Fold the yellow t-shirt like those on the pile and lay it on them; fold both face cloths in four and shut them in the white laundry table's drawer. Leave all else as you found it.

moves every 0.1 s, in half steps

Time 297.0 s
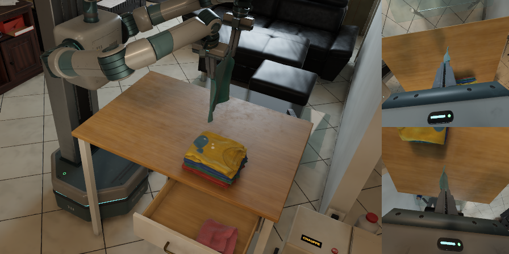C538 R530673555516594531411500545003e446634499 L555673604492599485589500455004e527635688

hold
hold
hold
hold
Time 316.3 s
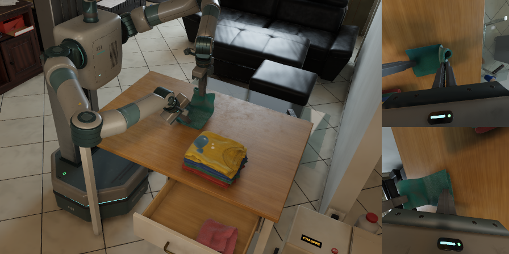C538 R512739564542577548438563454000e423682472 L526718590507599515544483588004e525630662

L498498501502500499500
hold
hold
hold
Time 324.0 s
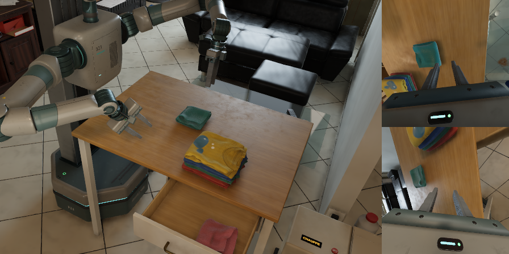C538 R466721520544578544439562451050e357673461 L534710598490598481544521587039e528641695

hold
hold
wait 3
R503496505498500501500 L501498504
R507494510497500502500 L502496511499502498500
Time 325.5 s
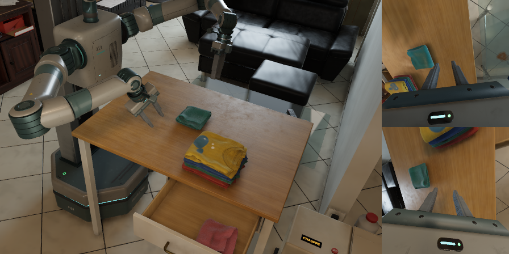C538 R478716534533589532436546439050e385666461 L542707613489597477554526580039e525646709

R563484573476492514500 L531490569492516498500
R561486574476492514508 L528490568493516500500
R561488574475492513500 L527492564493518500500
R558490574476490514500 L526492562492518498500
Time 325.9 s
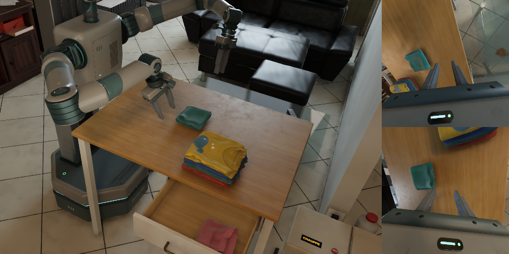C538 R488714545524595521436532431058e411657468 L547706624486595474561529573039e522649718

R560494573476490514500 L525494558493518497500e485512537
R562496572477488516500 L524494556495516496500
R567500573479488515500 L522496553497516495500
R570504573480486516500e629470606 L520496550497516495500
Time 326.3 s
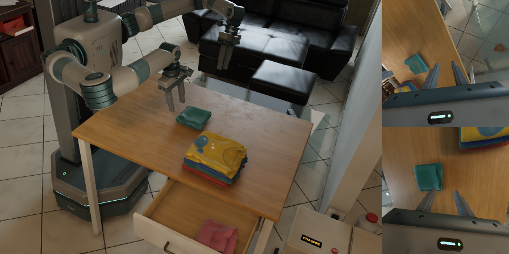C538 R499713557515598511438518424058e434650481 L551706633486595472568530566039e519651725

R572508576480486516500 L515496546495516496500
R571508578480486516500 L513494547495516496500
R568510574480488516500 L510492546495516496500
R565514569480488516500 L510492546497516495500
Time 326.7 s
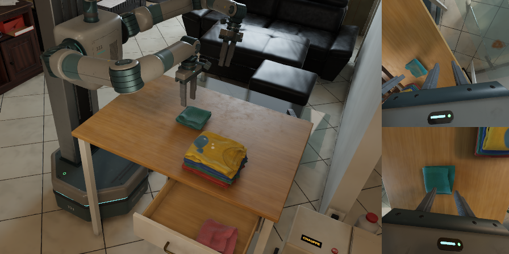C538 R510715569504600500443502418058e453647500 L554705640485594470575531559039e517654730

R560516566481488515500 L512492545497516495500
R554520560481486515500 L513494547497516495500
R544524553483486514500 L512496550497518495500
R533530545484488511500 L514498551497520495500
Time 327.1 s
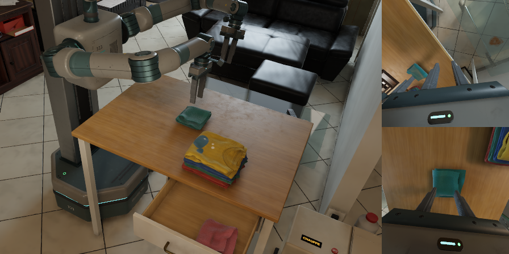C538 R519719579495599490450489414058e466648519 L556705648485594469581530551039e515656734

R523542533487490509500 L512498553497522495500
R514552524487492506500 L510498549497522492500
R511556516491492504500 L507498546497520492500
R506550513492494503500 L505498538498518494500
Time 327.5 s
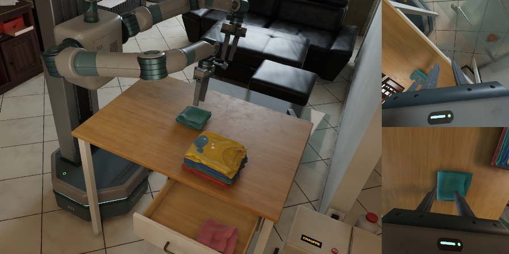C538 R522727583491598483454481413058e472652529 L558705656484594469587528541039e512658738

R504538509 L503496529499514496500
R502528506498496501500 L502496520498510497500
R500524500
R496526498
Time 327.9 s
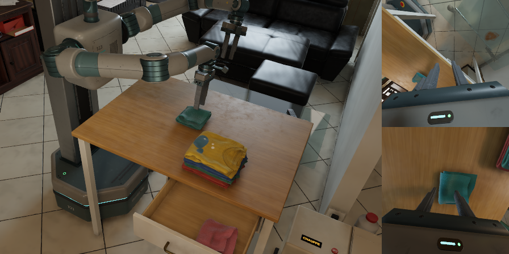C538 R523732584490598482456479413058e473655532 L559705659484594469590527536039e511659740

R495532496500500500500e505516504
R495536496
R498536497
R497534499
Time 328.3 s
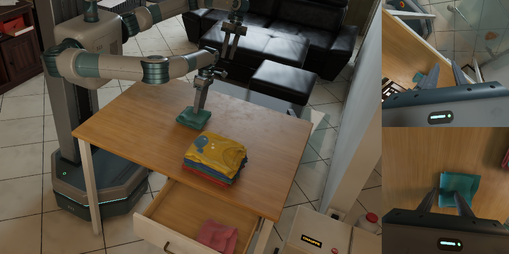C538 R523738583490598482456479413058e474658532 L559705659484594469590527535039e511659740

R497522499
hold
hold
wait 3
R497500499 L498496497
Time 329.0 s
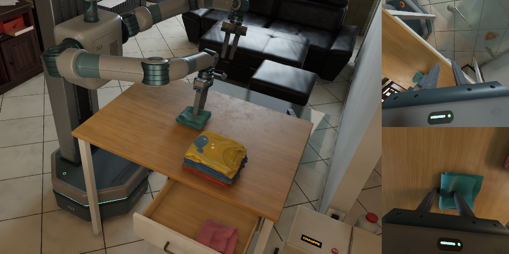C538 R523740583490598482456479413058e474659532 L559705659484594469590527535039e511659740

L497496495
hold
hold
hold
hold
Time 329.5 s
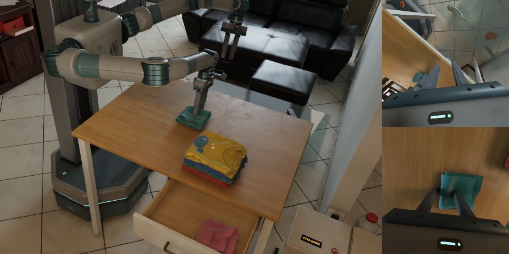C538 R523740584490598482456479413058e474659532 L559705659484594469590527535039e511658740

R496500498500500500494
R495498493500500500487
R494500492
R494500492500500500492
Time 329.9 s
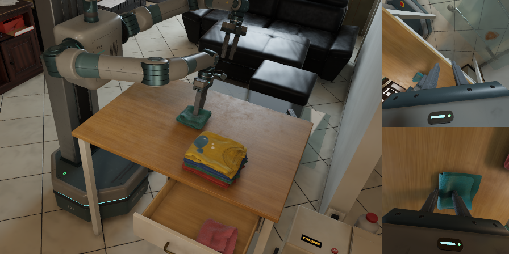C538 R522740583490598481456479413037e474659532 L559705659484594469590527535039e511658740

R494500492
R494498492502500499494
R493498490
R493500490502500499493
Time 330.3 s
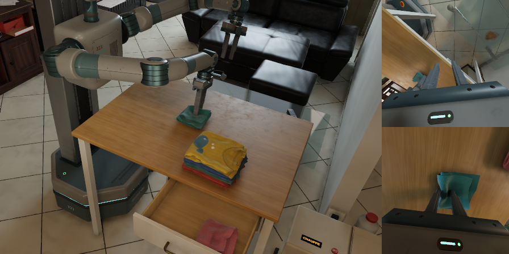C538 R522739582490598482456479413025e474659530 L559705659484594469590527535039e511658740

R493502490
R493502490500500500493
R493502490
R494502492500500500492
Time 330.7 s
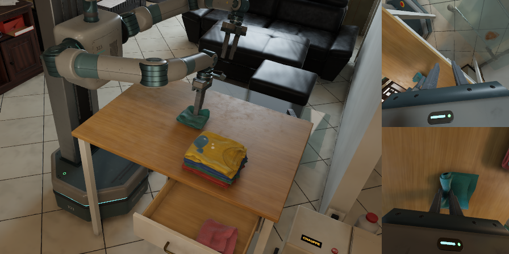C538 R521739581490598482456479413015e473659529 L559705659484594469590527535039e511658740

R494504492
R494504492500500500493
R493504490
R493504490500500500494
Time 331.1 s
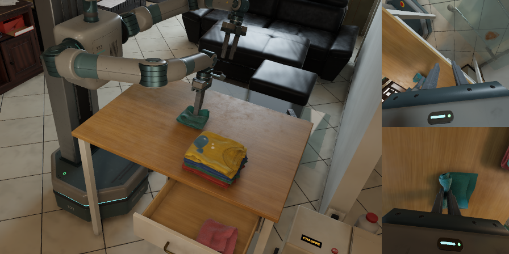C538 R521739580491598482456480412012e473659528 L559705659484594469590527535039e511658740

R492504488500500500494
R493504490500500500494
R494504492498500501494
R495504493498500501495
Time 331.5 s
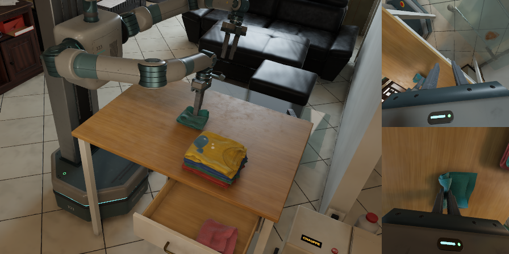C538 R520739579491598482456480412011e472658527 L559705659484594469590527535039e511658740

hold
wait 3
R497502495500502500500
R497498495
R495490493
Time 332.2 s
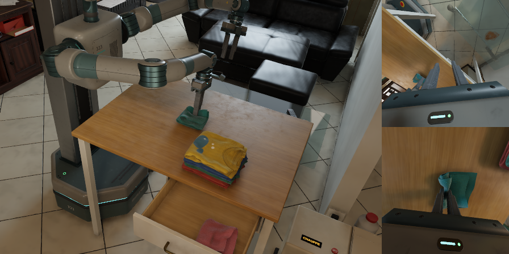C538 R520739579490598482456480413011e472658527 L559705659484594469590527535039e511658740

R494480495
R494470495500502500500
R493460493502502499500
R490450492502504499500
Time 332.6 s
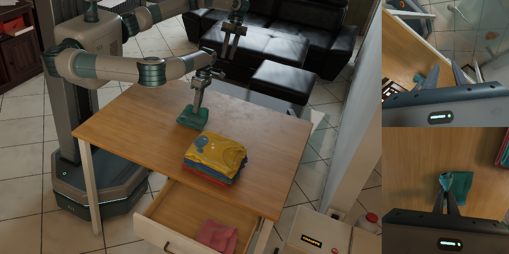C538 R520734578490598483455480413010e471656526 L559705659484594469590527535039e511658740

R489444491
R489438491502504499500
R490434490502504499500
R490430485502506499500
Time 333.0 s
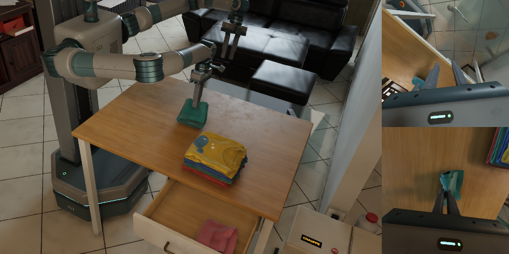C538 R518725576491598484453481414010e469651523 L559705659484594469590527535039e511658740

R484430480502506499500
R482430474503512498500
R477430467503516498500
R474428459503522498500e464458462
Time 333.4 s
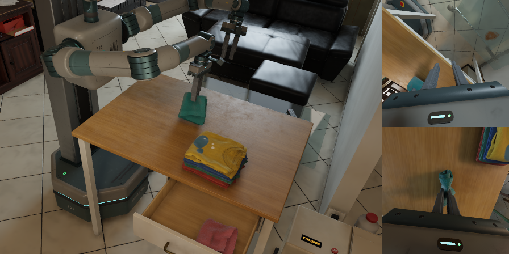C538 R516714572491599486448484416010e465645519 L559705659484594469590527535039e511658740

R470428450503526498500
R462430438505528497500
R454432427505528497500
R450434420504528495500
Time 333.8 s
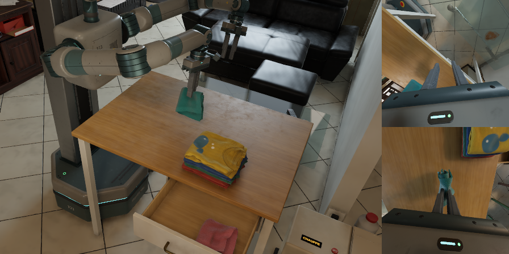C538 R510703563492599490436487424010e457638510 L559705659484594469590527535039e511659740

R448436417505528497500 L497496499502500499500
R448440417503528498500
R448444414503528498500e426476435
R449454412503528498500e423482434 L497498499
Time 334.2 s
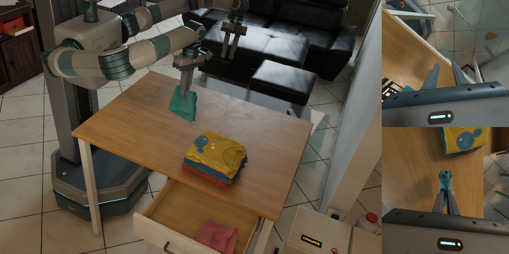C538 R502694549493599493425490435010e446634498 L559704659484594470590526536039e511658740

R447464410504528495500e421488435
R447478410503528498500e424500436
R449488409503530498500e426506439
R454494408502532499500
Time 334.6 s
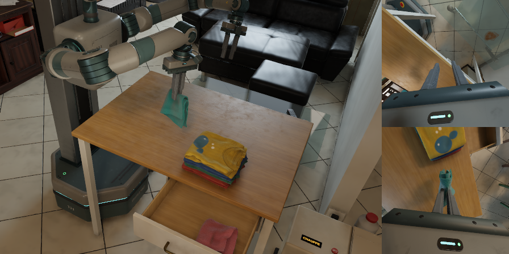C538 R495690535494600497416493447010e433633488 L559704659485594470590526536039e511659740

R457498403500534500500
R458498400500534500500
R457498396498534501500
R459500395500534500500e429514457
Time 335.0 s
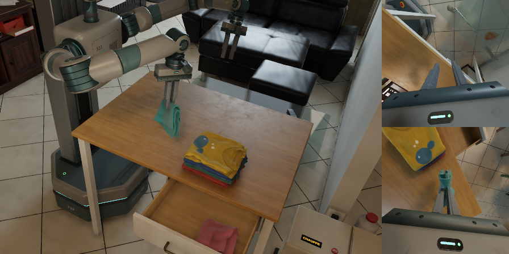C538 R488690519493600498407493463010e421635479 L559704659485594470590526536039e511659740

R459502395498534501500
R461502394498534501500
R461502394497534499500
R465500393499534498500
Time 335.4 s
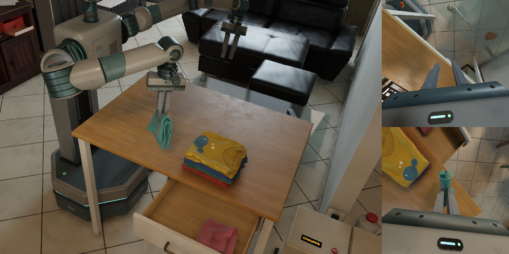C538 R483691503493600499402493481010e410638473 L559704659485594470590526536039e511659740

R471498394499534498500
R476496398500534500500e460508484
R482496403498534501500e470506489
R487496411498534501500
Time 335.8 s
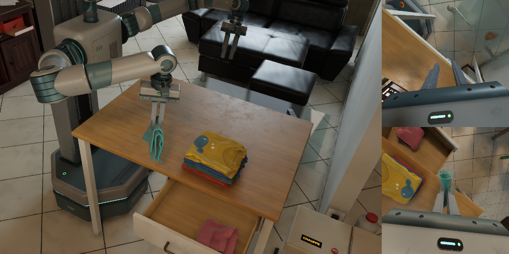C538 R479691486493600501400493499010e402640470 L559704659485594470590526536039e511659740

R493500420498534501500
R504506424499532503500
R515516427500530507500
R528530425501526509500
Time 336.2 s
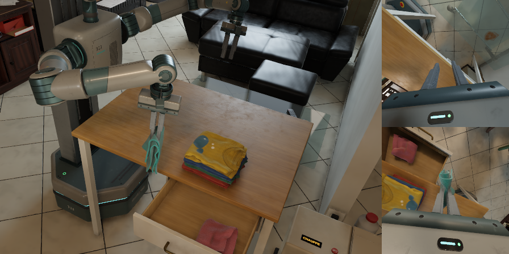C538 R480692474491600503402491516010e402641469 L558704659485594470590526536039e511659740

R539544422500526510500
R544556423500524510500
R547568427500524510500
R545576435501524509500
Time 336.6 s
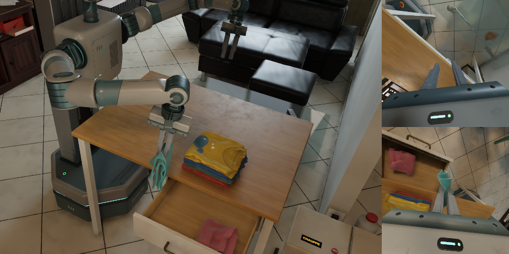C538 R487701462485599505405484529010e412645471 L559704659485594470590526536039e511659740

R542580444501524509500
R536576458501522509500
R527572469500518507500
R518568480500512507500
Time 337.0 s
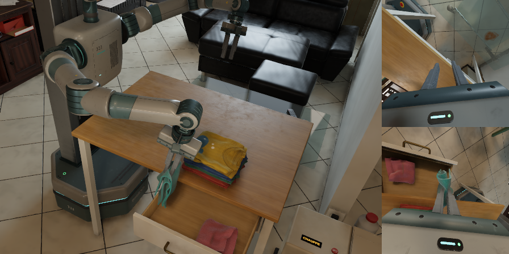C538 R493713455481598509410479539010e423652475 L559704659485594470590526536039e511659740

R509568489
R505564494501504504500
R502562499501502504500
R502556499503502505500
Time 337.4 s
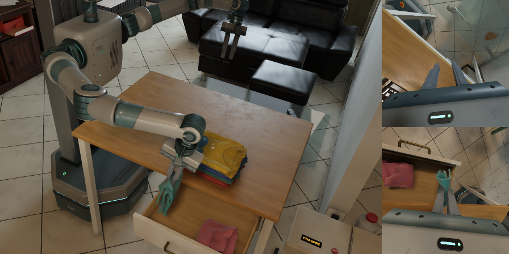C538 R494724454479597510412477541010e428658476 L559704659485594470590526536039e511659740

R501548502
R501540502502500503500e521520512
R499530503
R497520502499500503500
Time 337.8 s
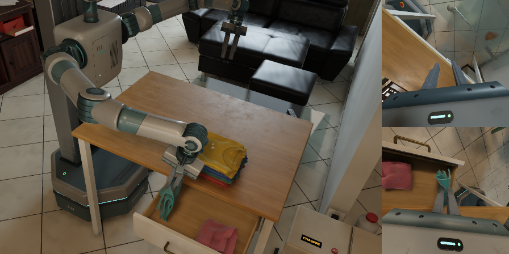C538 R495730454477597511412475540010e430661476 L559704659485594470590526536039e511659740

R497512502
hold
hold
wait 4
R494500499
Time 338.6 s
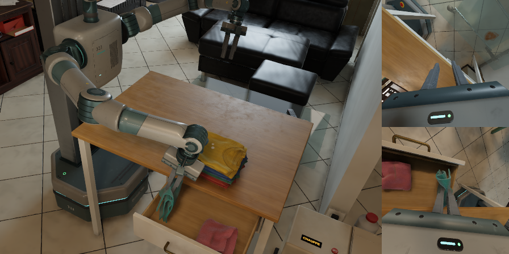C538 R495732454477597510412474540010e430662477 L559704659485594470590526536039e511659740

hold
hold
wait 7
R497504499
R497514499
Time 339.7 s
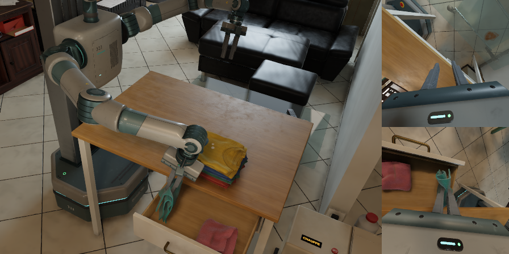C538 R495732454477597510412474540010e430662476 L559704659485594470590526536039e511659740

R502528499
R508540497
R516550491
R524554489498502497500
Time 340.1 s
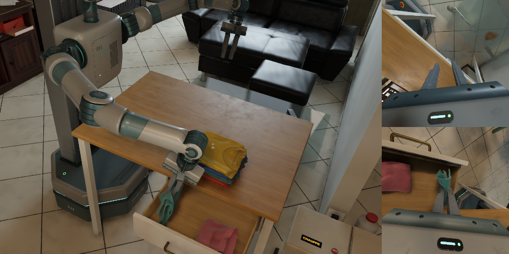C538 R496737453477597511412474540010e432666477 L559704659485594470590526536039e511659740

R531554486498500494500
R538550481496500491500
R546544475495500489500
R551540472493500486500
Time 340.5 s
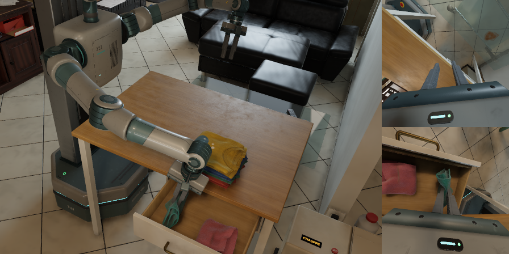C538 R502746450480598510411478541010e439672482 L559704659485594470590526536039e511659740

R554538472491500484500
R548540474491500484500
R542540476491502484500
R537540479491502484500
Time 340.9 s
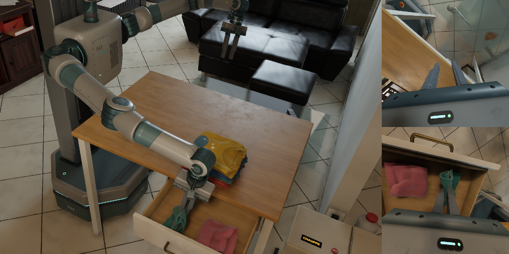C538 R510752446488599506410486541010e447677488 L559704659485594470590526536039e511659740

R529532485493500486500
R519524489494500487500
R510512493
hold
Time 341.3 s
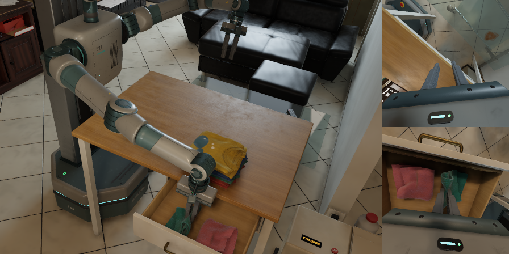C538 R515757444494600503409494542010e447680489 L559704659485594470590526536039e511659740

hold
hold
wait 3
R495498503
hold
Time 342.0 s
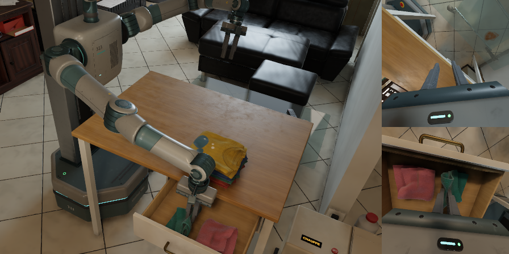C538 R515757444495600503409494542010e447680489 L559704659485594470590526536039e511659740

hold
hold
hold
R494506502
R492514503500500500500
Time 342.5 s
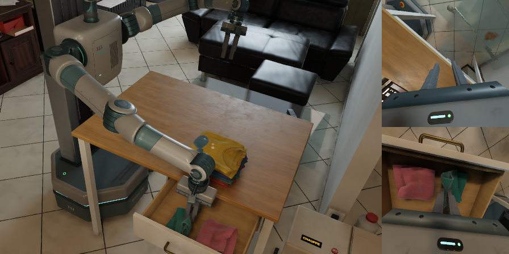C538 R515758444495600503409494542010e447680489 L559704659485594470590526536039e511659740

R490526507
R488532508501500502500
R485534510
R484534511
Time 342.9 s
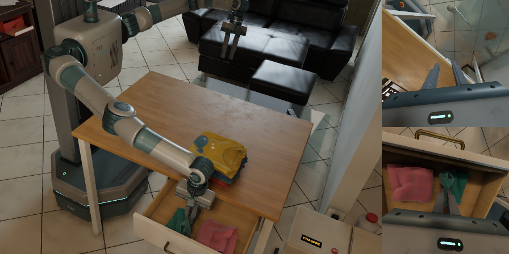C538 R514762444494600503409494542010e446682488 L559704659485594470590526536039e511659740

R481532511
R482528510
R486518507
hold
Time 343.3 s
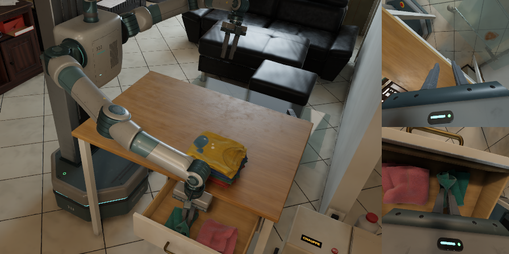C538 R512767446494600503409494542010e442683485 L558704659485594470590526536039e511659740

hold
hold
hold
R497504502501500502514
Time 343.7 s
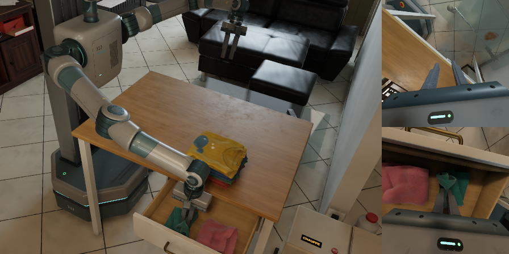C538 R511767446494600503410494542016e441683484 L559704659485594470590526536039e511659740

R500502500501500502510
R502500499500500500503
R505494497
R505496497500500500507
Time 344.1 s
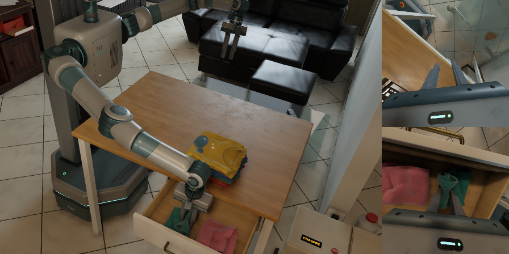C538 R512767445494600503410493542034e443684486 L559704659485594470590526536039e511659740

R506496498
R506494498500500500500
R503484501499500498500
R500470500498500497500
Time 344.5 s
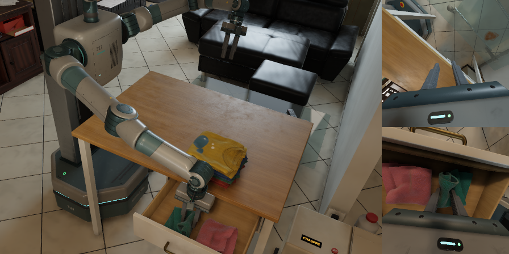C538 R514766445494600503410493542034e448685490 L559705659485594470590526536039e511659740

R497448499497500495500
R494428499497500492505
R496412498496500491500
R496406498496500491504
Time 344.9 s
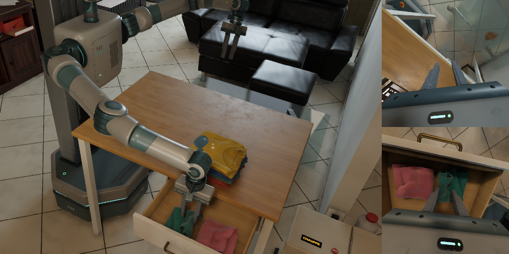C538 R514755445498600501409497542043e440678483 L559704659485594470590526536039e511659740

R497404495496500491500
R494406492496500491500
R490406490498500489500
R486410487498500489507
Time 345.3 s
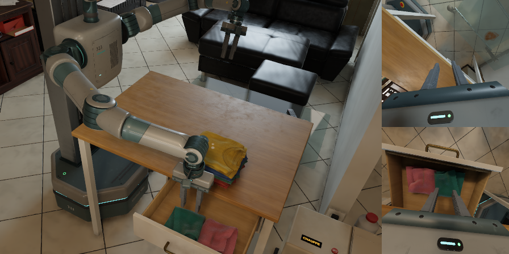C538 R513741443503600498409503542050e433669478 L559704659484594470590526536039e511659740

R485424489497500492500
R489444491498500494500
R492466496e494480499
hold
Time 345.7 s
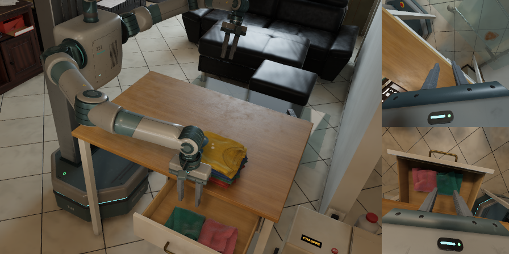C538 R512732442506600497410507542050e428663475 L559704659485594470590526536039e511659740

hold
hold
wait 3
R500498500
hold
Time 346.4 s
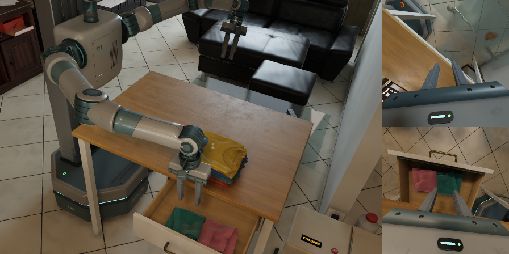C538 R512732442506600497410507542050e428662475 L559704659485594470590526536039e511658740

hold
hold
hold
R492506496499500498504
